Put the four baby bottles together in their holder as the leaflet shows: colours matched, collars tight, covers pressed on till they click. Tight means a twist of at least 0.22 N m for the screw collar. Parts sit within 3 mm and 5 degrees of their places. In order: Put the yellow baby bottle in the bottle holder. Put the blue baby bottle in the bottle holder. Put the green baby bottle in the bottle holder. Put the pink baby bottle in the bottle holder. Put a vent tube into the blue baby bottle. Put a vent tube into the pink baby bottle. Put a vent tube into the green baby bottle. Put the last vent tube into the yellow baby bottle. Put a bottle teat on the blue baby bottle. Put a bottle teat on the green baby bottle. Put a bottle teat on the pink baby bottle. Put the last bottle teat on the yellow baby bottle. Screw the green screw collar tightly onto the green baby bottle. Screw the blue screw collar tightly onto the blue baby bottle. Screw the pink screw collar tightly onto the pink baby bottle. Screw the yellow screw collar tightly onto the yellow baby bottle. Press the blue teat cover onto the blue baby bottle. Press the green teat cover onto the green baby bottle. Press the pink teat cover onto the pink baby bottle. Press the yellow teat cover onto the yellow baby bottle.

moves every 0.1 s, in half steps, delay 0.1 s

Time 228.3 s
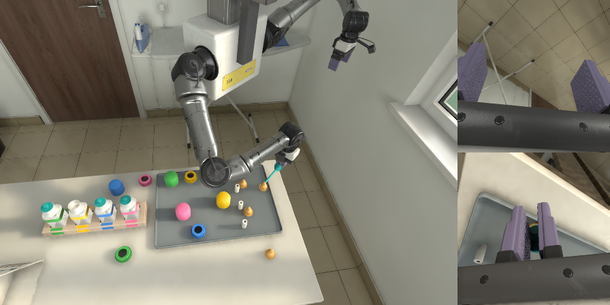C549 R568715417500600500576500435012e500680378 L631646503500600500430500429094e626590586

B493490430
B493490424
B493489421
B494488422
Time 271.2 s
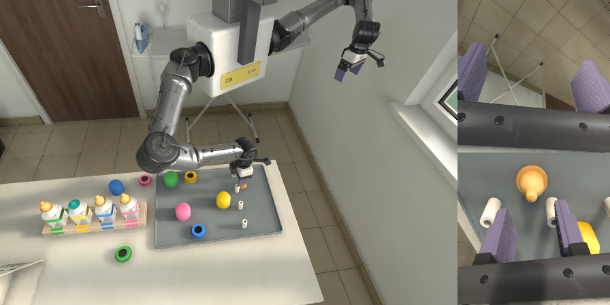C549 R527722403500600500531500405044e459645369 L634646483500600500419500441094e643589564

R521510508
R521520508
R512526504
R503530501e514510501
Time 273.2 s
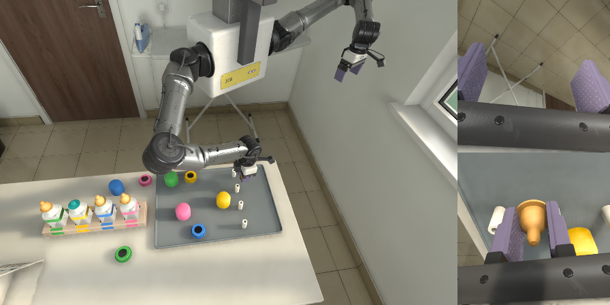C549 R531721405500600500531500405027e463645369 L634646483500600500419500441094e643589564

hold
R500500500
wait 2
R492480495
R481458484
R454444462500498500500
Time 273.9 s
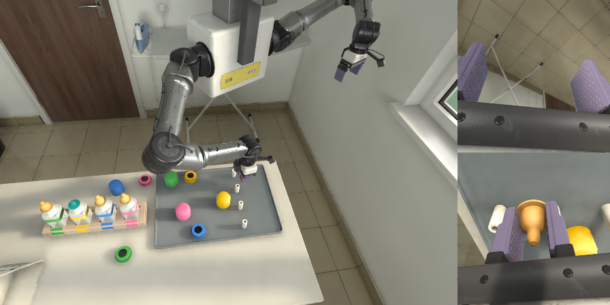C549 R530719404500600500531500405026e462644369 L634646484500600500419500441094e643589564

R427446441e399450514
R405458431e375458529
R393468427e365470544
R384472432501498502500e362478558
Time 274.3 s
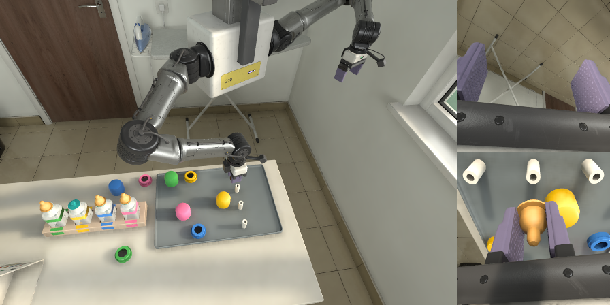C549 R517709393500600500532500405026e443635372 L634646483500600500419500441094e643590564

R381472439e368482568
R377472448498498501500
R375472456498498501500
R373470464
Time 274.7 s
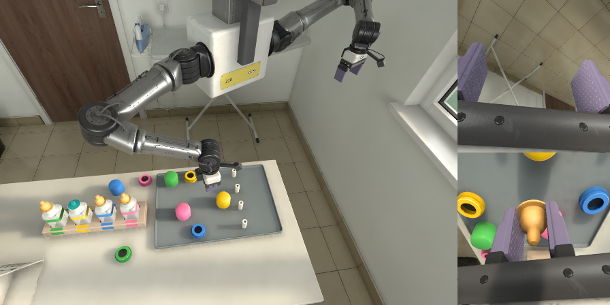C549 R493703380500600500533500406026e415631386 L634646483500600500419500441094e643590564

R374468466500498500500
R371468468
R368468470
R363468475499498503500e441516603
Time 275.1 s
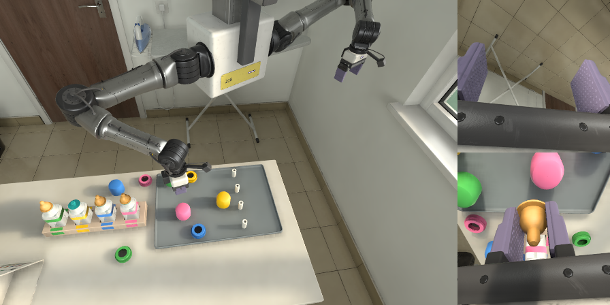C549 R467696373500600500535500406026e394633407 L634646483500600500419500441094e643590564

R364468479e451518600
R365472481e462518591
R367474480500498500500
R364472479
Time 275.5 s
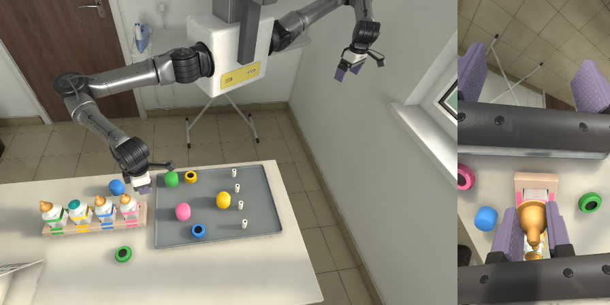C549 R438690368500600500536500407026e383636428 L634646484500600500419500441094e643589564

R361470479e486502550
R363474478499498503500e491504538
R367482477e494500525
R367498477499498503500e497500511
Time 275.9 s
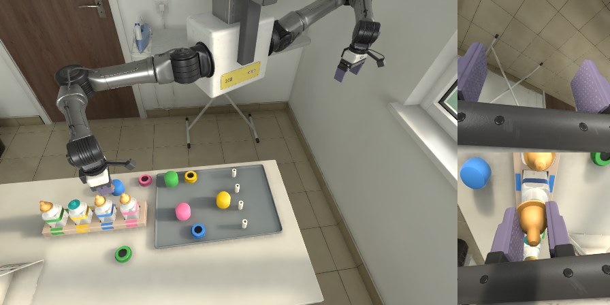C549 R410684364500600500537500407026e379637439 L634646484500600500419500441094e643590564

R371518480e499500503
R401544483498498501500e501502495
R434562488e503508489
R470558493499498503500e503508489
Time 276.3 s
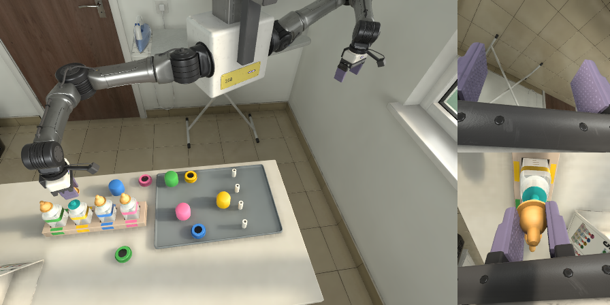C549 R385687360500600500538500408026e379637441 L634646483500600500419500441094e643589564

R490540495e503506489
R500520496
hold
hold
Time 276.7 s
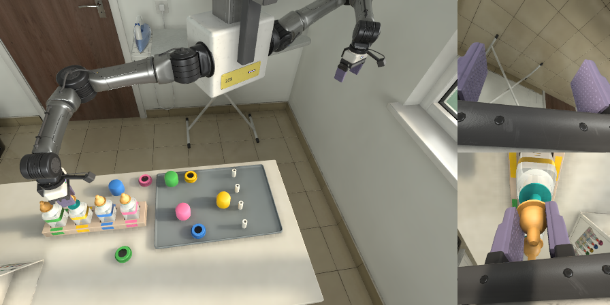C549 R380696359499600500539500408026e379639440 L634646483500600500419500441094e643589564

hold
R503510501
R505522501
R504526500
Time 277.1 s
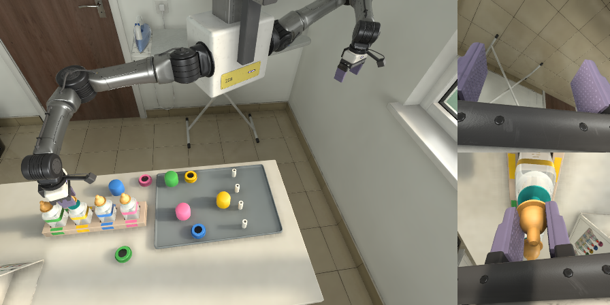C549 R381697359499600500539500408026e379639440 L634646483500600500419500441094e643589564

R503524498
hold
hold
R500500500
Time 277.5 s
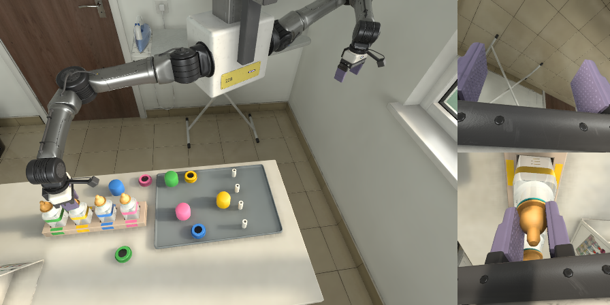C549 R381701359499600500539500408026e380639439 L634646483500600500419500441094e643589564

hold
R500500500499500498514
R500500500
R500500500500500500500
hold
R500500500
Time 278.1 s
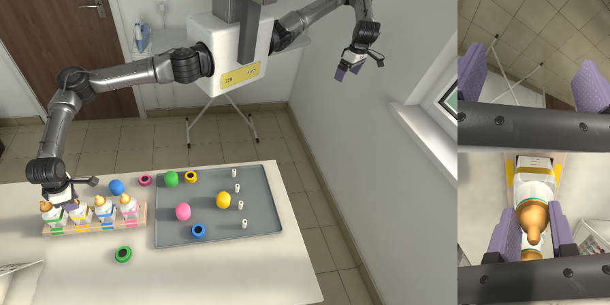C549 R381701359500600499539500408036e380639439 L634646484500600500419500441094e643589564

hold
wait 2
R501476497500500500531
R504452495500498500500
R516434483500490500500e501492490
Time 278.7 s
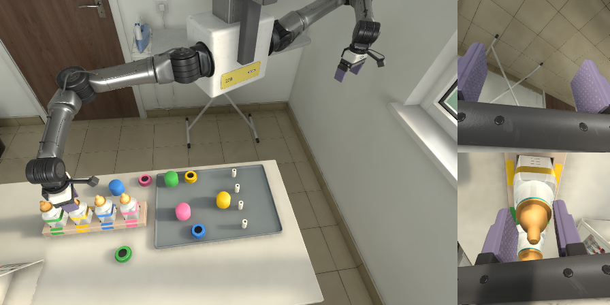C549 R381700359500600500539500408040e380639439 L634646484500600500419500441094e643589564

R531436470500484500500e505494478
R558460446500480500500e514492450
R579494426500478500500e524486420
R591522415500480500500e534486405
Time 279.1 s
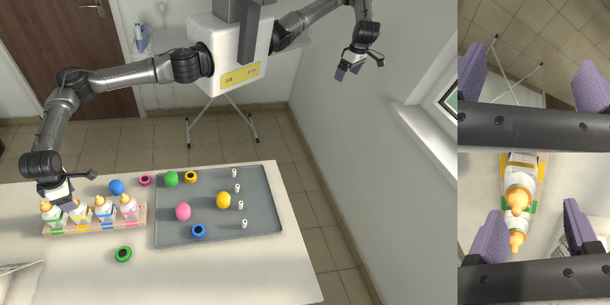C549 R388688353500600499548500412065e381637434 L634646484500600500419500441094e643589564

R593536414500482500500e543490401
R590550417500480500500
R587562424500478500500
R570586439500478500500
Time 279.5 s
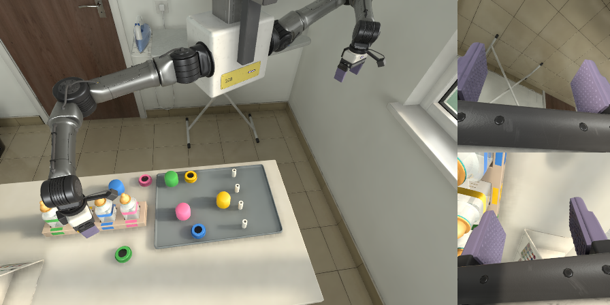C549 R407695336500600500560500420071e389634414 L634646483500600500419500441094e643589564

R553602452499478498500
R534606470499482498500
R518596484498486501500
R506570494498490501500
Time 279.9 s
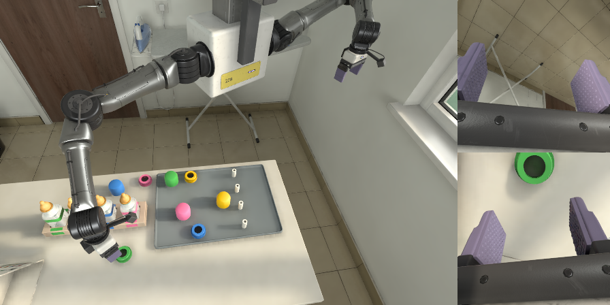C549 R419714325500600500571500430071e402633397 L634646483500600500419500441094e643589564

R500544500
R498520501
R498506501500498500500
hold
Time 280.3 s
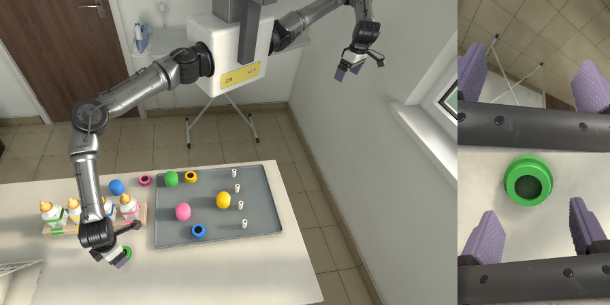C549 R420725325500600500574500433071e407635392 L634646483500600500419500441094e643589564

hold
R507512508
R515524517
R516540523
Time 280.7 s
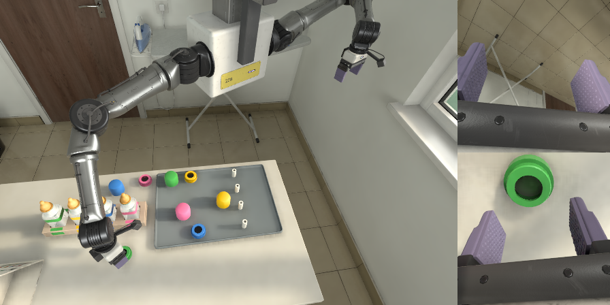C549 R420725325500600500575500434071e407635392 L634646483500600500419500441094e643589564

R514546524500500500478
R508538514
R505526504
R501512497
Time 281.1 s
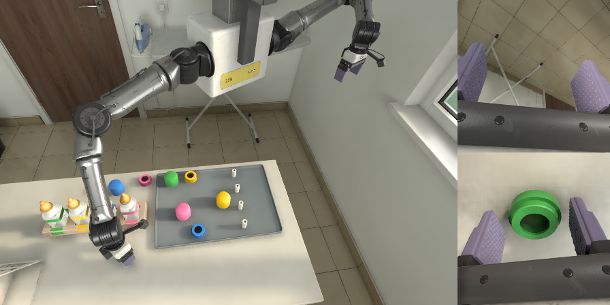C549 R423734329500600500575500434067e408637391 L634646484500600500419500441094e643589564

hold
R500502500
hold
R500502500498500501494
hold
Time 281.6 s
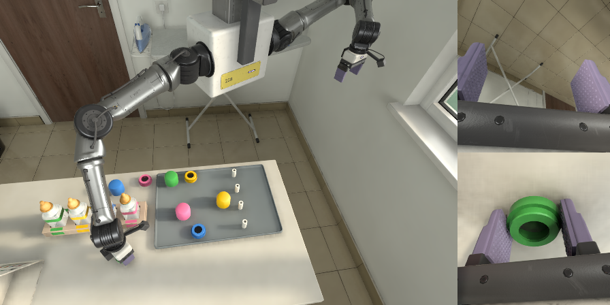C549 R423735329500600500575500434054e409638391 L634646483500600500419500441094e643589564

hold
hold
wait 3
R501484502
R501466502
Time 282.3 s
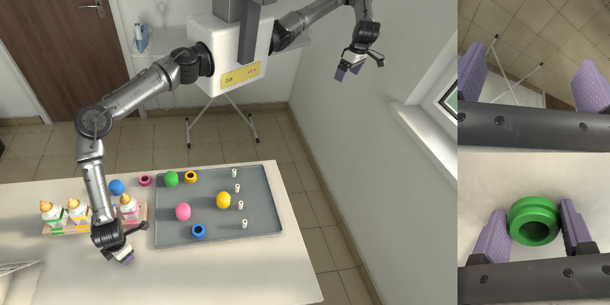C549 R423735329499600499575500434054e409638391 L634646483500600500419500441094e643589564

R498448501
R497444499
R499454498
R500472500
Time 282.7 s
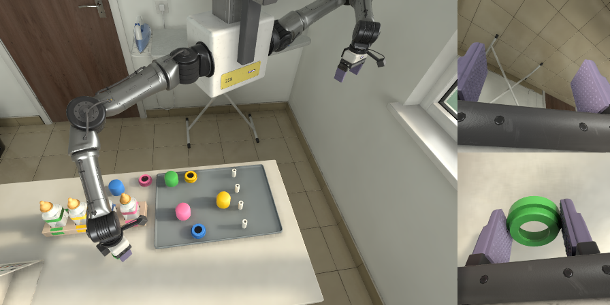C549 R423725329499600499575500434054e404635395 L634646483500600500419500441094e643589564

hold
hold
hold
hold
R498480501
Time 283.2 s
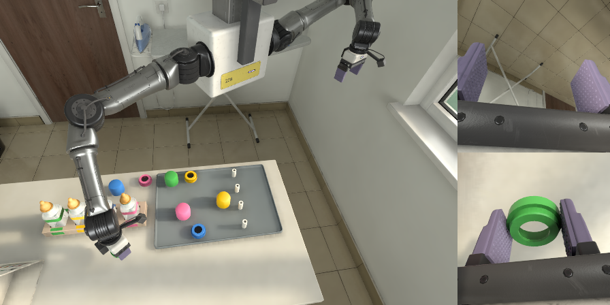C549 R423722329499600499575500434054e403634396 L634646483500600500419500441094e643589564

R497456502
R484428508502498499500
R468410512
R442408523500496500500
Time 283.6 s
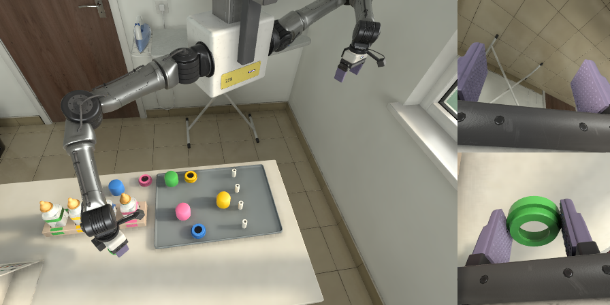C549 R422714330500600499575500434054e399633400 L634646483500600500419500441094e643589564

R420416534500496500500
R405434544e454508575
R397448546502496499500
R387466549
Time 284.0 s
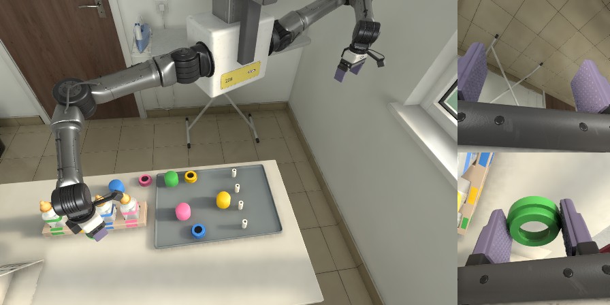C549 R407697336500600499577499436054e390633414 L634646483500600500419500441094e643589564

R382476552
R383482554501498502500e475506559
R385482553500496500500e480510552
R389488548500496500500
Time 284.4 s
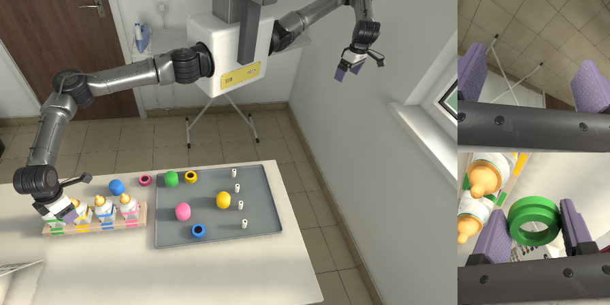C549 R383691346500600500578500437054e383634427 L634646483500600500419500441094e643590564

R401494541
R427502530501498502500
R456508520
R480508510
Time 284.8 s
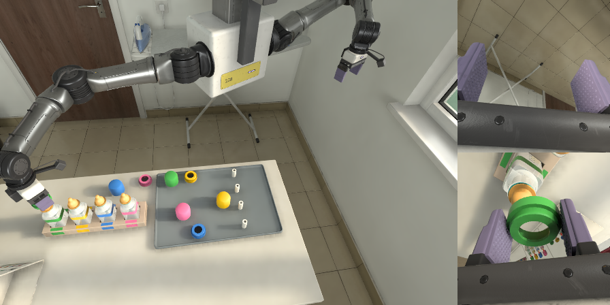C549 R363689355500600500579499439054e381635434 L634646484500600500419500441094e643589564

hold
hold
hold
R502522499
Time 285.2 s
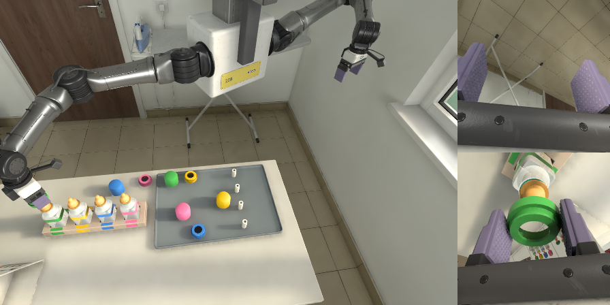C549 R360690356500600500580500439054e381635434 L634646483500600500419500441094e643589564

R502546499498498501500
R502558499
R500556500
R499544498
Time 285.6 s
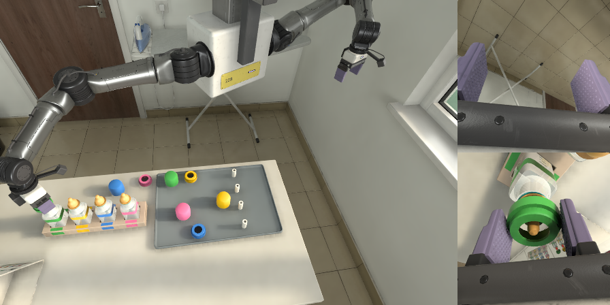C549 R361699356500600499580500440054e381636433 L634646484500600500419500441094e643589564

R499528498
R500514500
hold
hold
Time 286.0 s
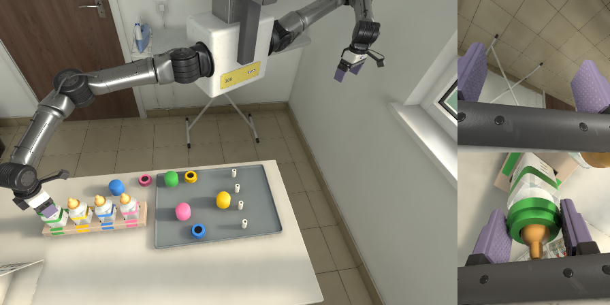C549 R360704356499600499580500440054e382637432 L634646483500600500419500441094e643589564

R501504502
R501504502502506499500
R501504502502538499500e501508497
R501504502500572500500
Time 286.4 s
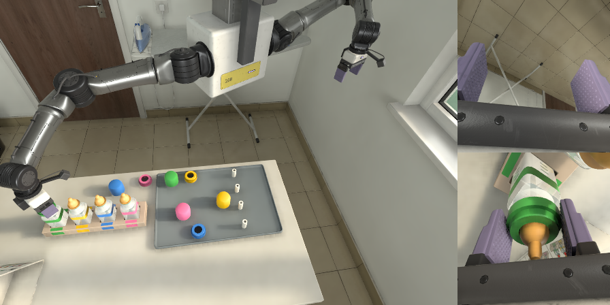C549 R360704356499600499578500437054e381637432 L634646483500600500419500441094e643589564

R501504502499600498500
R503504501499616498500
R503502498499622498500
R503502498499624498500e500504496
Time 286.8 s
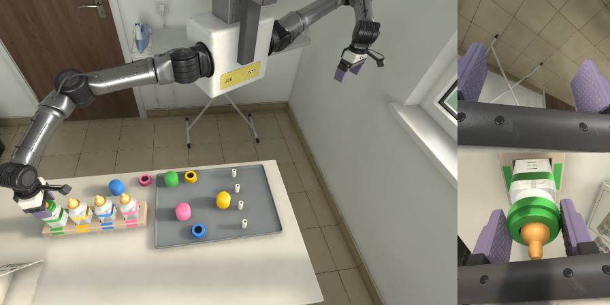C549 R360704356499600500517500401054e381637432 L634646483500600500419500441094e643589564

R503502498499624498500
R502502496499624498500
R501502497500622500500
R501502497498622501500e500504500
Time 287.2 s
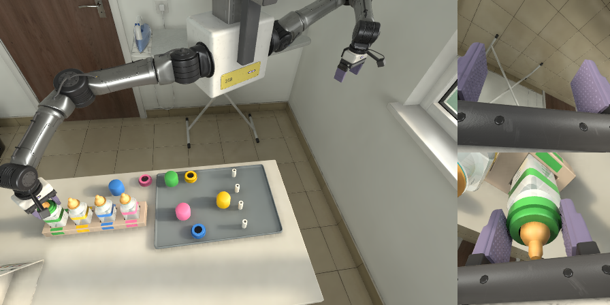C549 R361705355499600501435500424054e382637431 L634646484500600500419500441094e643590564

R499502498498622501500
R499502498497624499500
R499502498499624498500
R500502500500624500500
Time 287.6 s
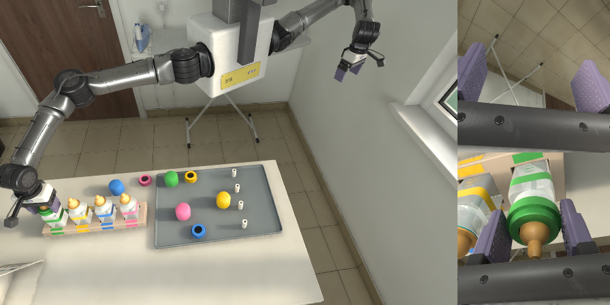C549 R361705355500600501400500501054e382637431 L634646483500600500419500441094e643590564

R500502500500622500500e501498502
R500502500500622500500
R500502500499624498500
R500502500498624501500e499500498
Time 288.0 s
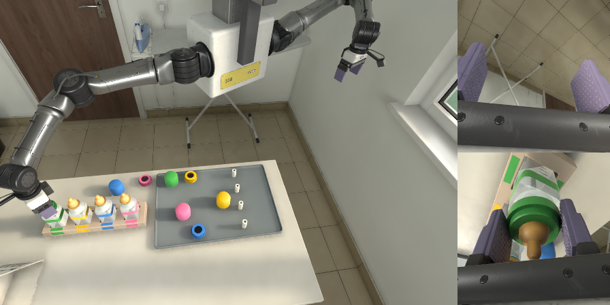C549 R360705355500600501436499577054e382636431 L634646484500600500419500441094e643589564

R500502500498624501500
R502502499498622501500
R502500499497622499500
R502500499497624499500e499502505
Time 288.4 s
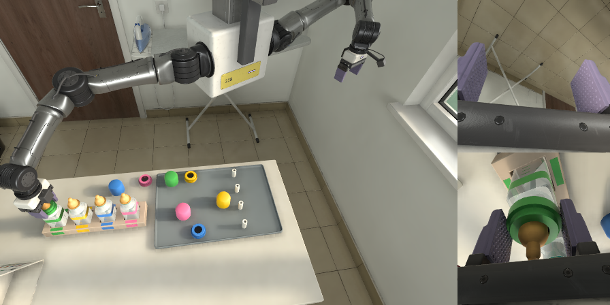C549 R360705356500600501518499598054e382635430 L634646484500600500419500441094e643589564

R502500499497624499500
R501500497498620501500
R501500497498610501500
R501500497498594501500
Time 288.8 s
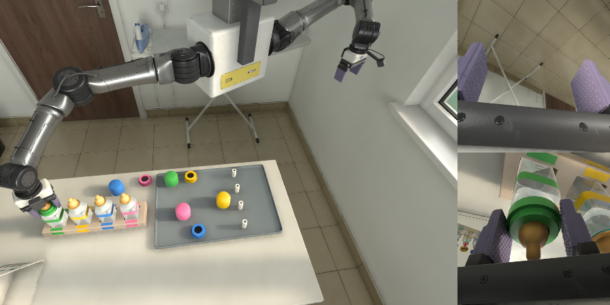C549 R360705356501600500586499550054e382635431 L634646484500600500419500441094e643589564

R499500498498556501500
R499500498498522501500
hold
hold
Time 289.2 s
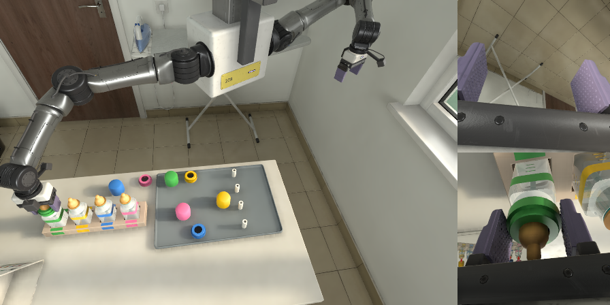C549 R360705356501600500598499518054e382634430 L634646484500600500419500441094e643589564

R500500500500500500515
R500500500500500500512
hold
hold
R500502500500494500500
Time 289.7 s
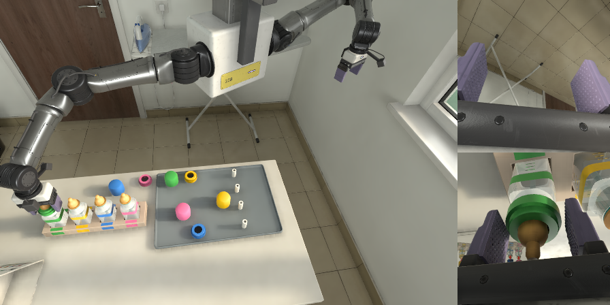C549 R360705356501600500598499518066e382634430 L634646483500600500419500441094e643589564

R499500498500466500500e501506502
R499500498500432500500
R498500501500406500500
R498502501500394500500
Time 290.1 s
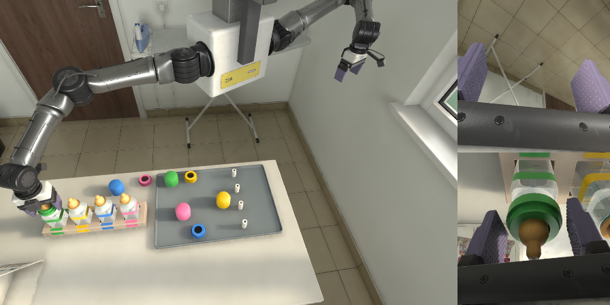C549 R360705356501600500591499541066e382634430 L634646483500600500419500441094e643589564

R499500498500388500500e500508500
R501500497500386500500
R501500497500386500500
R499500498500386500500
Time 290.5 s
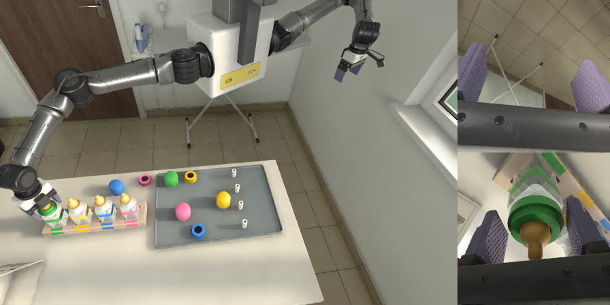C549 R360705355501600500536500593066e382635430 L634646483500600500419500441094e643590564

R499502498500386500500
R500500500500386500500e499510503
R502500499500386500500
R503500501500386500500
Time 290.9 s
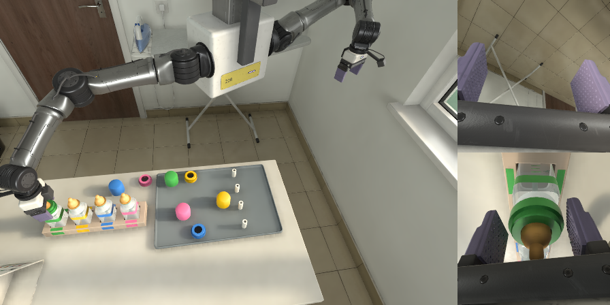C549 R360705355500600501457500590066e382636430 L634646483500600500419500441094e643590564

R502500499500386500500
R500500500500386500500
R500500500500386500500
R501500502500386500500e499504503
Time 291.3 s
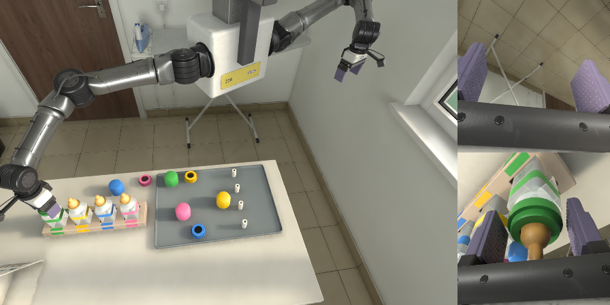C549 R360705355500600501405500530066e382636431 L634646483500600500419500441094e643590564

R502500499500386500500
R502500499500386500500
R500500500500386500500e500504504
R501500502500386500500
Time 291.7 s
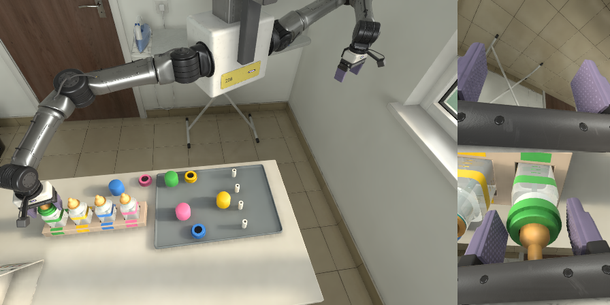C549 R361706355500600500413500451066e382636431 L634646483500600500419500441094e643589564

R501500502500386500500
R501500502500388500500e499504503
R500500500500398500500
R501500502500414500483
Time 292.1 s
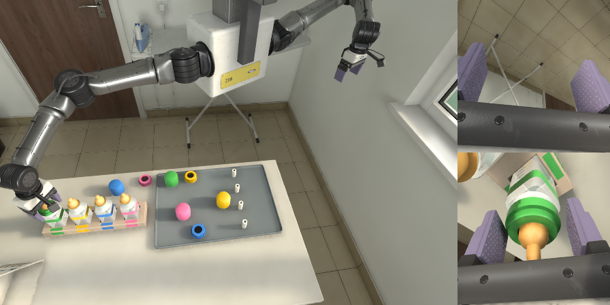C549 R361705356500600500476500403066e382637431 L634646483500600500419500441094e643589564

R500500500500446500500
R500500500500476500500
hold
hold
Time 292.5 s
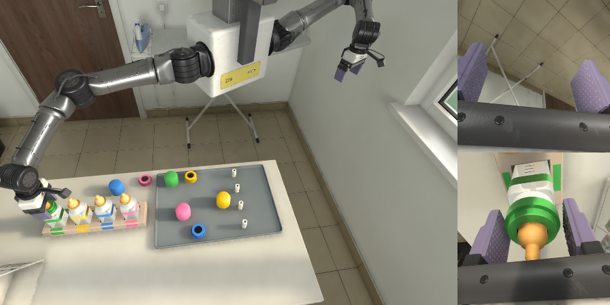C549 R361705356500600500518500402055e382637431 L634646483500600500419500441094e643589564

hold
R500500500500500500494
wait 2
R500500500500538500500
R499500498500576500500e501502502
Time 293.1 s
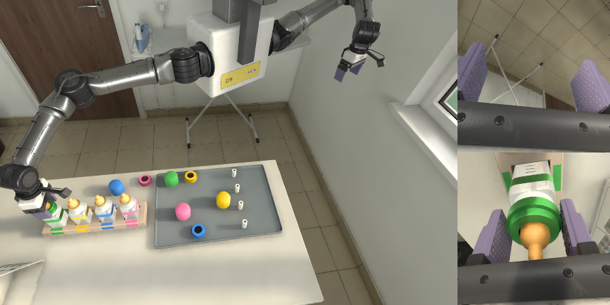C549 R361705356500600500517500401054e382637431 L634646483500600500419500441094e643589564

R499500498500602500500
R499500498500614500500
R499500498500620500500
R499500498500622500500e501500497
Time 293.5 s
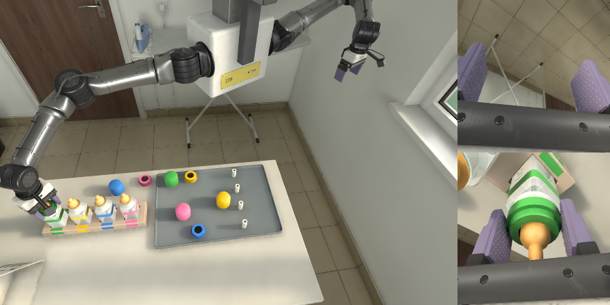C549 R361706356500600500445500416054e382637431 L634646483500600500419500441094e643589564

R499500498500622500500
R499500498500622500500
R499500498500622500500e501500502
R499500498500622500500
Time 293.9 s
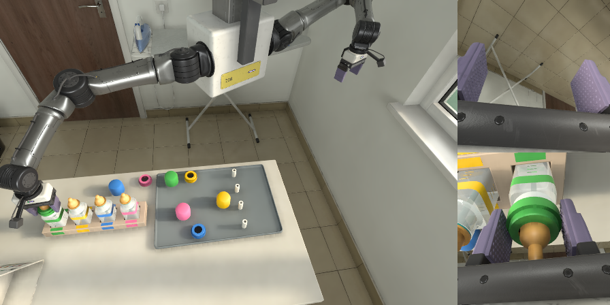C549 R360706355500600501401500488054e382636431 L634646484500600500419500441094e643589564

R500500500498622501500
R500500500498622501500
R500500500497622499500e498500501
R499500498499622498500
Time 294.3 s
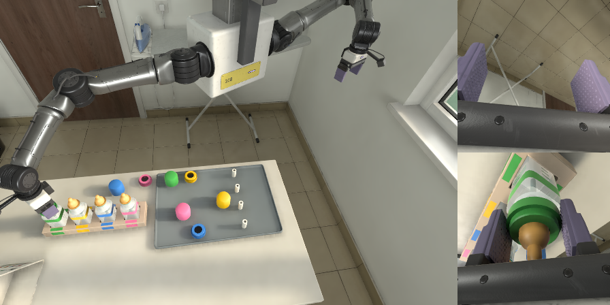C549 R360706355499600501427499569054e382636430 L634646484500600500419500441094e643589564

R501500497497622499500
R502500499497622499500e499500505
R502500499497622499500
R502500499497622499500
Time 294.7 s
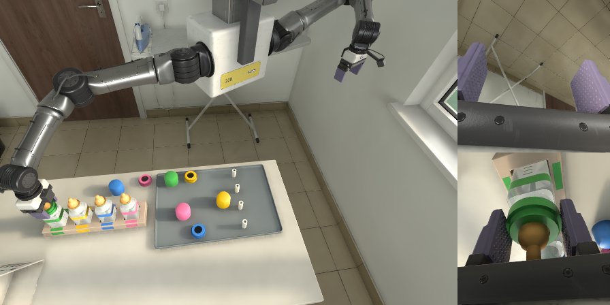C549 R360706356500600501506499600054e382635430 L634646484500600500419500441094e643589564

R502500496498620501500
R503500498498620501500e498500501
R501500497498610501500
R499500498498594501500
